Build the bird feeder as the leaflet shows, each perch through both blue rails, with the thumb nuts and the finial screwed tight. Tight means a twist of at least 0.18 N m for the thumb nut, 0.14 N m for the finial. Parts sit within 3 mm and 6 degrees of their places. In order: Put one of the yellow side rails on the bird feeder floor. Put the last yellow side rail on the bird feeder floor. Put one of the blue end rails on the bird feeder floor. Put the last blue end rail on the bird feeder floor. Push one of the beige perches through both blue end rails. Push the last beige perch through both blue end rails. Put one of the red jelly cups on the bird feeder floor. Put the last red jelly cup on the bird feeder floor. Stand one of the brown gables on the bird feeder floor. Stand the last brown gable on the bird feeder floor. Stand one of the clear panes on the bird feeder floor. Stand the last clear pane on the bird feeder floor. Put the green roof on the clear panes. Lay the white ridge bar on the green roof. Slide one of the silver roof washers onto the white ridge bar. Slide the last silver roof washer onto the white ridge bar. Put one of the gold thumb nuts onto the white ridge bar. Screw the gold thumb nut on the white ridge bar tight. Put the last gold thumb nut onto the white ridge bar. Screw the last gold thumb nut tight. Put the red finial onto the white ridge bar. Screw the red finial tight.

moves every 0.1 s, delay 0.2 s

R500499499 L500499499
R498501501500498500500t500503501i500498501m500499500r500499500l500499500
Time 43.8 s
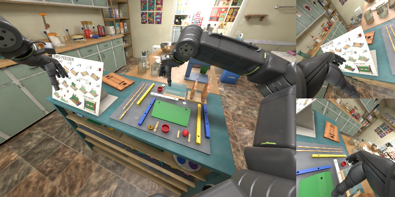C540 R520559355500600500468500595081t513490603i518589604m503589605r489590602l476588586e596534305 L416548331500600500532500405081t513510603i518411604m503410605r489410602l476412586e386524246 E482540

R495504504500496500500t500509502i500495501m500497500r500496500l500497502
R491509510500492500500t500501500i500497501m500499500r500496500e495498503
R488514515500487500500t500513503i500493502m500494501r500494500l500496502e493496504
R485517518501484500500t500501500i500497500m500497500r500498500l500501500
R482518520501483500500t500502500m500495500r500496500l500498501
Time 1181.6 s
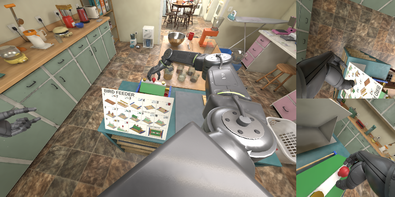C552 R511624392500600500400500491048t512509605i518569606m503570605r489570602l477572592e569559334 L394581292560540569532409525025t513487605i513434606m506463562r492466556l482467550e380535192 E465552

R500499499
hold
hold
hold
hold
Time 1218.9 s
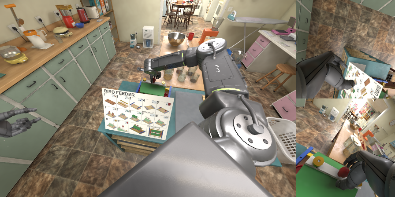C552 R510625392500600500537500593048t513509605i518569606m503570605r489570602l477572592e562548337 L394582292560540569532409525025t513487605i513434606m506463562r492466556l482467550e380535192 E465552

R501499498500444501500e528505487
R501499498500447501500
R501499499500451502500
R501498500501454502500
R501498501501456502500e500514500 Le499500502
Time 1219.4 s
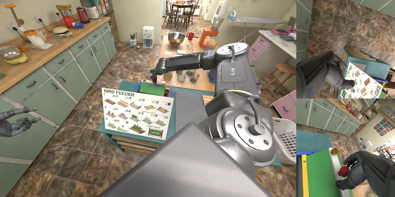C552 R510625391502600499454502589048t513509605i518569606m503570605r489570602l477572592e576549331 L394581292560540569532409525025t513487605i513434606m506463562r492466556l482467550e380535192 E465552

R500498501501455501500
R501498500500451501500
R500498499500449502500
R500497498500454502500
R499498498500465502500
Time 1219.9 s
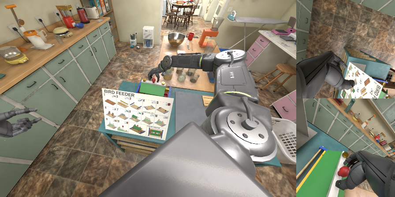C552 R510626392502600500407502537048t513509605i518569606m503570605r489570602l477572592e576555331 L394582292560540569532409525025t513487605i513434606m506463562r492466556l482467550e380536192 E465552

R500498498500479501500
hold
hold
hold
Rt500501500r500499500
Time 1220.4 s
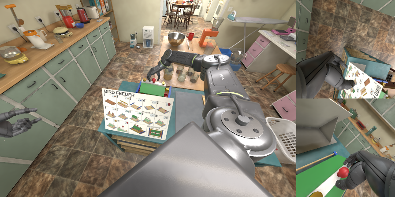C552 R510625392499600500401499490048t513509605i518569606m503570605r489570602l477572592e568560334 L394582292560540569532409525025t513487605i513434606m506463562r492466556l482467550e380536192 E465552

Rt500506500i499496499m500495500r500495500l500496500
hold
Ri500495500m500495500r500495500
Rt500504500i500495500m500495500r500495500l500497500
Rt499504500i500495500m500495500r500495500l500496500
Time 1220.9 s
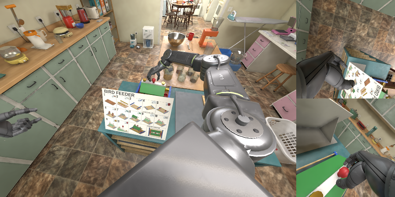C552 R510625392500600500401500490041t513513605i517566605m503566605r489566602l477569592e567560335 L394582292560540569532409525025t513487605i513434606m506463562r492466556l482467550e380536192 E465552

Rt499504500i500495500m500495500r500495500
Rt500504500i500495500m500495500r500495500l500496500
Rt500504500i500495500m500495500r500495500l500497500
Rt500505500i500495500m500495500r500495500l500496500
Rt500505500i500495500m500495500r500495500l500496500
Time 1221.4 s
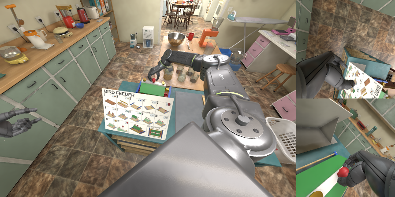C552 R510625392500600500401500490029t512518605i518559605m503559605r489559602l477564592e567560335 L394582292560540569532409525025t513487605i513434606m506463562r492466556l482467550e380536192 E465552

Rt500502500i500499500m500499500r500496500l500494500
Rt501507498i500497499m500499499l500493500
Rt501512496i500495498m500498498
Rt501514496i500493498m500496498
R500499499500504500500i500492498m500495499r500499500
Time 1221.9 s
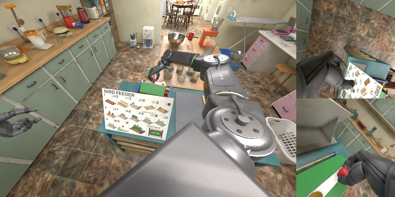C552 R510625392500600500401500490024t513520605i518557606m503557606r489552602l476556592e567560335 L394582292560540569532409525025t513487605i513434606m506463562r492466556l482467550e380536192 E465552

R499499499500511500500l500499500
R499499499500521500500i499492498r500499500
R500500498501530500500
R500500498501536500500
R500500499500539500500
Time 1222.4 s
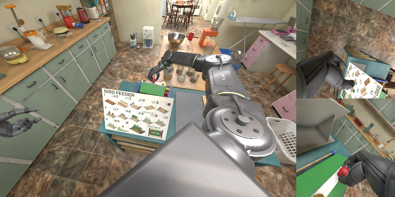C552 R510625392500600500400500502022t512522604i518556605m503556605r489551602l476553592e570559334 L394582292560540569532409525025t513487605i513434606m506463562r492466556l482467550e380536192 E465552

R500500499500540500500
R500500499500540501500
R500499499500540501500
R500499499500540501500e500491501
R500500499500540500500
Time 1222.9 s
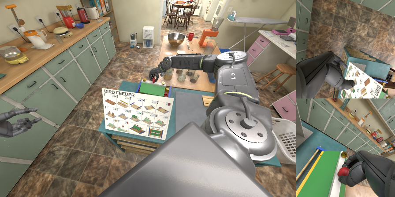C552 R510626392501600500417501556022t512522604i518556605m503556606r489551602l476553592e578554330 L394582292560540569532409525025t513487605i513434606m506463562r492466556l482467550e380536192 E465552

R500499500501540500500t503512497m501494498
R501499500501541500500
R501500500501541500500
R501500499500541500500
R501500499500541500500e474501512
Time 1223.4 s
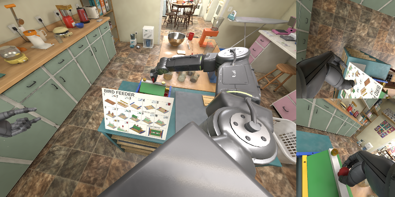C552 R510625392500600500464500593022t512522604i518556605m503557606r489551602l476553592e577552331 L394581292560540569532409525025t513487605i513434606m506463562r492466556l482467550e380536192 E465552

R501500499500541500500
R501500499500540499500
R501500499500540499500e466499512
R500500499499540499500e459491513
R501500499499536499500e460488511
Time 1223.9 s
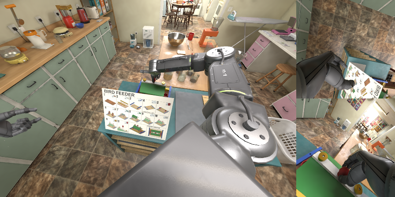C552 R510625392499600500525500597021t513522604i518556605m504556606r489551602l476553592e568553335 L394582292560540569532409525025t513487605i513434606m506463562r492466556l482467550e380536192 E465552

R501500499500530499500e466489508
R501500499500520499500
Rt501510498i499494498m500495498
Rt501509498
R501500498500501500500t501510498
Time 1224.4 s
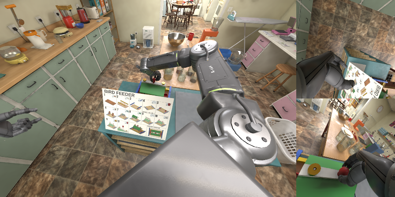C552 R510626393500600501569500573021t513522604i518556605m504556606r489551602l476553592e554550339 L394583292560540569532409525025t513487605i513434606m506463562r492466556l482467550e380536192 E465552

Rt502512497i500493498
Rt501513497
Rt501512497
Rt500505499i499497499m500497499
Rt500499500i499500500m500499500
Ri499501500m500501500r500501500l500501500
Rt500498500i500501500m500502500r500502500l500502500
Rt500498500i500502500m500502500r500503500l500503500
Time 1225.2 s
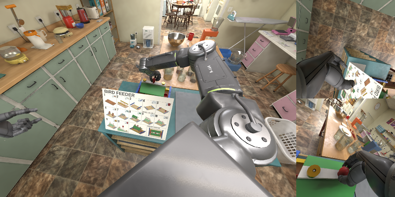C552 R510626392500600500571500570024t513521604i518558605m503557606r489551602l476553592e553550339 L394582292560540569532409525025t513487605i513434606m506463562r492466556l482467550e380536192 E465552

R500499499t500496500i500503500m500503500r500504500l500504500
Rt500491500i500510500m500509500r500514500l501511500
Rt500490500i500511500m500510500l500514500
Ri500508500
Ri500503500r500507500l500508499
hold
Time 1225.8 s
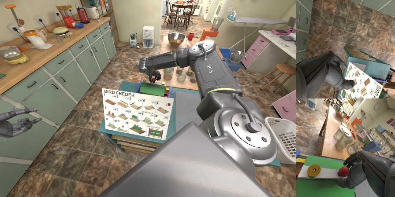C552 R510626392500600500571500570043t513512604i518568605m503567606r489565602l477566592e553550339 L394582292560540569532409525025t513487605i513434606m506463562r492466556l482467550e380536192 E465552

hold
hold
hold
R501499499500494500500
R502499499500484500500e510495498 Le500501502
R502499499500470500500
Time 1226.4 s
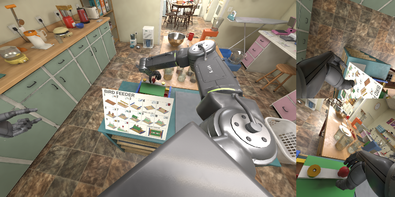C552 R510626392500600500571500571048t513509604i518570605m503569606r489570602l477572591e553550339 L394582292560540569532409525025t513487605i513434606m506463562r492466556l482467550e380536192 E465552

R502499499500457500500
R501499497499449501500
R501499497500444501500
R501499497500443501500
R502499499500443501500e534506485
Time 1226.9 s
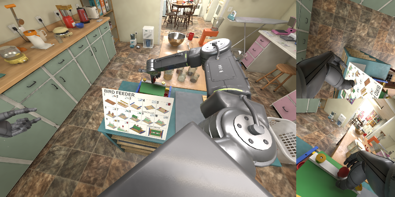C552 R510625392500600499523500597048t513509604i518570605m503569606r489570602l477572591e563548337 L394582292560540569532409525025t513487605i513434606m506463562r492466556l482467550e380536192 E465552

R502499499500445501500
R502499500500449501500
R501498499501452501500
R501498500501455501500e502510499 Le499500502
R501497500501456501500
